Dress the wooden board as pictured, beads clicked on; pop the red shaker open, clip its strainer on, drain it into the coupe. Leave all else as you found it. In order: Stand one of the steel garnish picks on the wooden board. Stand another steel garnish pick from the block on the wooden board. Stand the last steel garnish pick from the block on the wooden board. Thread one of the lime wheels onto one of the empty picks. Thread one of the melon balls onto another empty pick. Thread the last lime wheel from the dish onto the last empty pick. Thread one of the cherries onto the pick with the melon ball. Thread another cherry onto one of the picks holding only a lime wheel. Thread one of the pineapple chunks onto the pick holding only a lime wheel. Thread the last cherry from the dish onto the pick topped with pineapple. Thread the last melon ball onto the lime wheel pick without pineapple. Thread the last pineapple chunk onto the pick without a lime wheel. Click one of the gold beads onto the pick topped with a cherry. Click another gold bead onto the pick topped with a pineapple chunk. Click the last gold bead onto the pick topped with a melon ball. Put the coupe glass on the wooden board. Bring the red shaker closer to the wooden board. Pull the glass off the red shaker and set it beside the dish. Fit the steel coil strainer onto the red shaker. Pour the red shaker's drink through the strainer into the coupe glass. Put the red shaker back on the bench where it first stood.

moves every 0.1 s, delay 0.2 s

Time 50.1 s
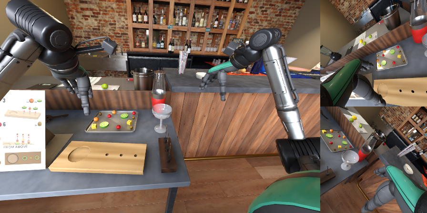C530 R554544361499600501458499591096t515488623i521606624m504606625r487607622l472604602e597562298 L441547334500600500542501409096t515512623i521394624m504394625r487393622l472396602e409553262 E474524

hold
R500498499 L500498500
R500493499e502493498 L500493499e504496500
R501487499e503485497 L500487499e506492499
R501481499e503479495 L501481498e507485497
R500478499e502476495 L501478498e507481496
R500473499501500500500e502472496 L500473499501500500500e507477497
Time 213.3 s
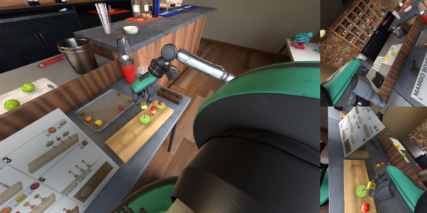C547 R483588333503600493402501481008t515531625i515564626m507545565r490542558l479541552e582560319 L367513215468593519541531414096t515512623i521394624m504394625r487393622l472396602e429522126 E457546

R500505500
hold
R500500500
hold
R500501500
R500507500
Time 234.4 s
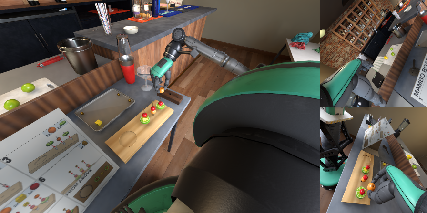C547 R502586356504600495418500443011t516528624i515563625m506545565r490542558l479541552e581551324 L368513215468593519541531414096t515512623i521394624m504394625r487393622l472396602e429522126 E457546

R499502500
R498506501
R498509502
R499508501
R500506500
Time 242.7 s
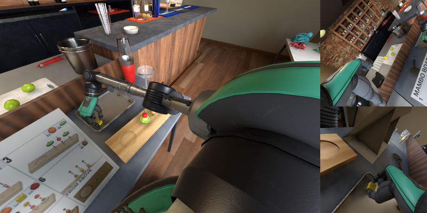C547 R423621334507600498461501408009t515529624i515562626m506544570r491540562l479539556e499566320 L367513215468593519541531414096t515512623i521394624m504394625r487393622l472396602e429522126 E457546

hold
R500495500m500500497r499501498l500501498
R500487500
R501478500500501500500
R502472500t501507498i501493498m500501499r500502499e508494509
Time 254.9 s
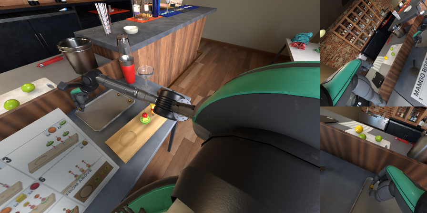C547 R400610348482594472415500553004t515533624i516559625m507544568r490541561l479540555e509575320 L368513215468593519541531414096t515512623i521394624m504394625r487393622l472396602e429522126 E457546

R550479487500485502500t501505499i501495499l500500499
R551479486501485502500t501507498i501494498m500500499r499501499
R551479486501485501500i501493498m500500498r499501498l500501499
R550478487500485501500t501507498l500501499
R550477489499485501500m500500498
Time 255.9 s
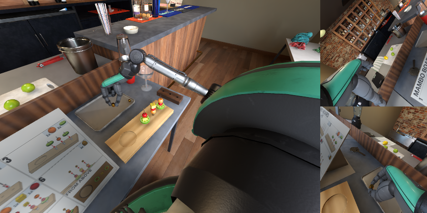C547 R453588335493595468400494503003t515533624i516559626m507544566r490542559l478541554e554572327 L367513215468593519541531414096t515512623i521394624m504394625r487393622l472396602e429522126 E457546

R551490498498482496500
R543495499499484496500
R533499500499487497500
R520506500499491498500
R510511500499495499500
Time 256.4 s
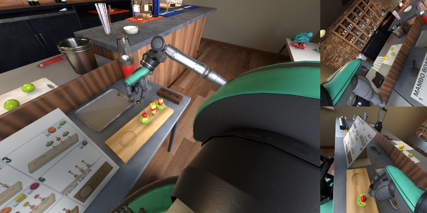C547 R479583334508594468404500474003t515533624i516559626m507544566r490542559l478541554e569564326 L368513215468593519541531414096t515512623i521394624m504394625r487393622l472396602e429522126 E457546

R504508501t500506498i501494498r500500499l501500499
Rt501505499i501495499m500500501r501500500l501500500
R500500500500500499500r500500501
Rm500500502l500499501
Rt500505499
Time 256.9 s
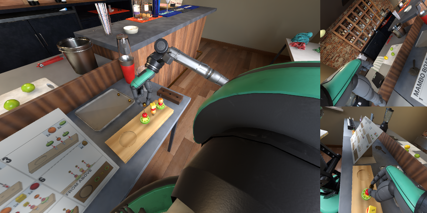C547 R483586334511594468405500468004t515533624i516559626m507544566r490542559l479541553e572563325 L368513215468593519541531414096t515512623i521394624m504394625r487393622l472396602e429522126 E457546

R499501500
R498504500
R497508500
R497510500
R499509500
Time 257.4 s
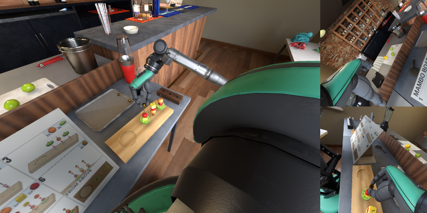C547 R483588334512594468405501468004t515533625i516559626m507544568r490542560l478540554e572563325 L368513215468593519541531414096t515512623i521394624m504394625r487393622l472396602e429522126 E457546

R500505500
hold
hold
R500501500
R500503500
R500504500
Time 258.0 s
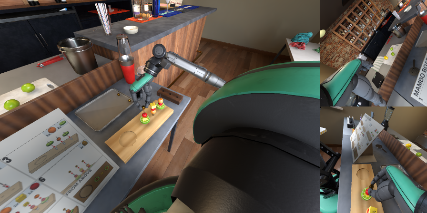C547 R482591334512594468405501468004t515533625i516559626m507544568r490542560l478540554e571565324 L368513215468593519541531414096t515512623i521394624m504394625r487393622l472396602e429522126 E457546

R500503500
hold
Rt501506498i501494498
Rt501507498i501493498m500500499l501501500
Rt501506498i501494498r500500499
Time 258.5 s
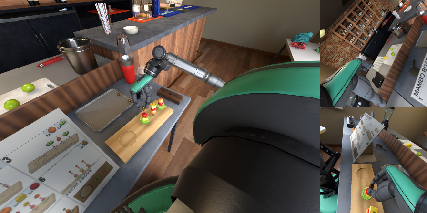C547 R482592334512594468405501468003t515533624i516559626m507544568r490542560l478540554e571565324 L368513215468593519541531414096t515512623i521394624m504394625r487393622l472396602e429522126 E457546

Rt501505499
R500497500
R500495500
hold
R500498500
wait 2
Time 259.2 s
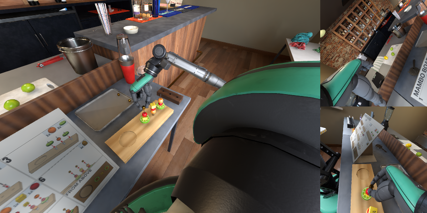C547 R482591334512594468405501468004t515533625i516559626m507544567r490542559l479541554e571565324 L368513215468593519541531414096t515512623i521394624m504394625r487393622l472396602e429522126 E457546

R500502500
R500504500
hold
hold
R500500500t501506498i500495499m499500501r500500501
hold
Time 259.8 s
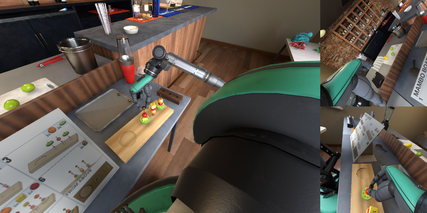C547 R482592334512594468405501468004t516533625i516559626m507544567r490542559l479541554e571565324 L368513215468593519541531414096t515512623i521394624m504394625r487393622l472396602e429522126 E457546

Rt500505499i500496499
Rt500501500i501498499m501500500r500500499
Rt500499500i501500499m501500499
Rt500498500i500501500
Rt500498500i500502500
Rt500497500i499502500
Rt500495500i499506500m500500501r500500501l500500501
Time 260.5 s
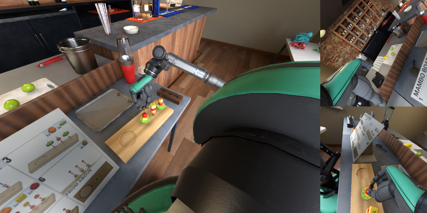C547 R482592334512594468405501468006t515532625i516560626m507544567r490542559l479541554e571565324 L368513215468593519541531414096t515512623i521394624m504394625r487393622l472396602e429522126 E457546

Rt500496500i499506500m499500502r500499503
Rt500498500m499501503r500498503l500500502
Rm499501503r500498503
Rm500500502r500499503l500500502
Rm500500502r500501503
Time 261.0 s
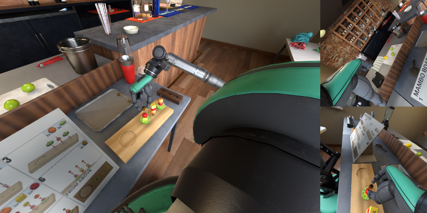C547 R482592334512594468405501468014t515527625i515566626m506545569r490541562l478541555e571565324 L368513215468593519541531414096t515512623i521394624m504394625r487393622l472396602e429522126 E457546

R500498500m500500502r500500502l500500502
R500490500m500500502r500500502
R500480501r500500501l500499501e500492504
R498474503501501500500m500500501
R494472506502503500500m500499501
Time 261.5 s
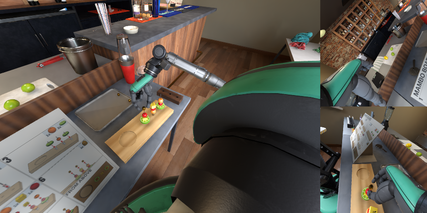C547 R482591334512594468405501468014t515527625i515567626m506545572r490540566l478541558e571565324 L368513215468593519541531414096t515512623i521394624m504394625r487393622l472396602e429522126 E457546

R487480514503506500500l501499501
R481491522503508500500m500499501
R474503529504510500500m500500501
R469511535505512501500
R466514537506513501500
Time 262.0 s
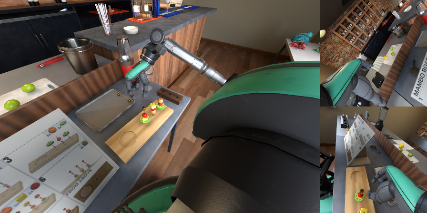C547 R477580340510595471403502475014t515527625i515567626m506544573r490540566l479539559e565563329 L367513215468593519541531414096t515512623i521394624m504394625r487393622l472396602e429522126 E457546

R466515538507513500500
R466515538507514500500
R466516538507514501500
R465516538507514501500
R465516538507514500500
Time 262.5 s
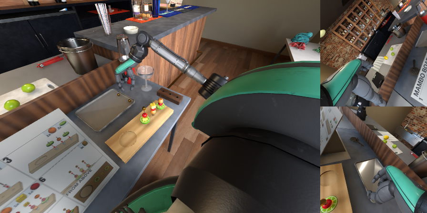C547 R459587360504597478400504498014t515527625i515567626m506544574r490540566l479539559e549565332 L367513215468593519541531414096t515512623i521394624m504394625r487393622l472396602e429522126 E457546

R466517537507513500500
R468519536507512501500
R474523529506510501500
R481527521505508501500
R489526512504506500500
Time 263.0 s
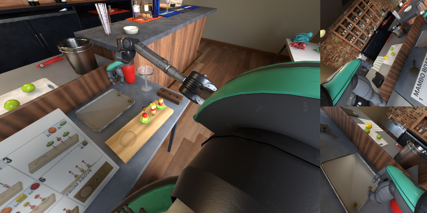C547 R441595380500599488402503522014t515527625i515567626m506544574r490540566l479539559e531564333 L367513215468593519541531414096t515512623i521394624m504394625r487393622l472396602e429522126 E457546

R496521506503504500500
R499512502
R500505500
hold
hold
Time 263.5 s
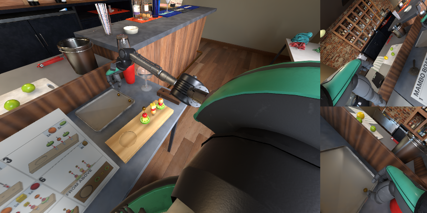C547 R435606386499600493405501531014t515527625i515567626m506544574r490540566l479539559e524566332 L367513215468593519541531414096t515512623i521394624m504394625r487393622l472396602e429522126 E457546

R501508501t500502500i500498500
R501518503t500501500
R501525502i500499500
R500527501
R500523501
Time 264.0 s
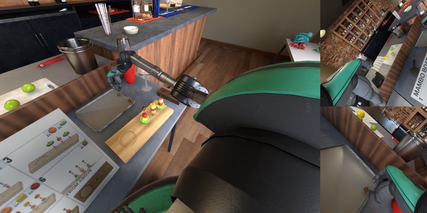C547 R436612387499600493405501531012t515528625i515566626m506544574r490540566l479539559e523568331 L367513215468593519541531414096t515512623i521394624m504394625r487393622l472396602e429522126 E457546

R500515500
R501507500
R501503500
hold
hold
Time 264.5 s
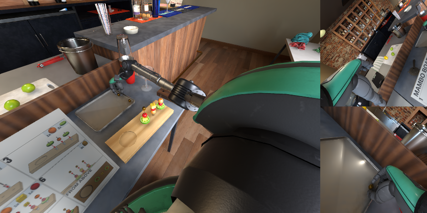C547 R436620387499600493405501531012t515528625i515566626m506544574r490540566l479539559e522569329 L367513215468593519541531414096t515512623i521394624m504394625r487393622l472396602e429522126 E457546

Rt500503500i500496500
Rt499505500i500494500
Ri500494500
Rt500505500i501493500
Rt500505500i501494500
